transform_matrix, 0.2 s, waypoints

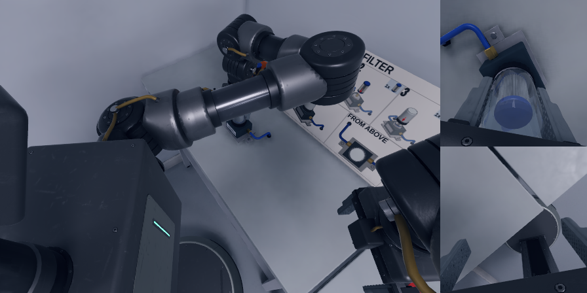R 454 43 1109, 0 0 -100, 0 -100 0, 110. L 299 504 933, 0 1 -100, -98 19 0, 51. Base. Camera 248 -18 1524, -3 56 -83, 100 -4 -6
right matrix: 1.000 0.000 0.000 0.454 0.000 -1.000 0.000 0.043 0.000 0.000 -1.000 1.109; gripper: 0.110
left matrix: -0.186 -0.983 -0.001 0.299 -0.983 0.186 0.012 0.504 -0.012 0.003 -1.000 0.933; gripper: 0.051
base: 0.000 0.000 0.000

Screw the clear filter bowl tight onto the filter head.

right matrix: 1.000 0.000 -0.001 0.455 0.000 -1.000 0.000 0.042 -0.001 0.000 -1.000 1.109
left matrix: -0.143 -0.990 -0.002 0.300 -0.990 0.143 0.012 0.505 -0.012 0.003 -1.000 0.933; gripper: 0.065
base: 0.000 0.000 -0.001
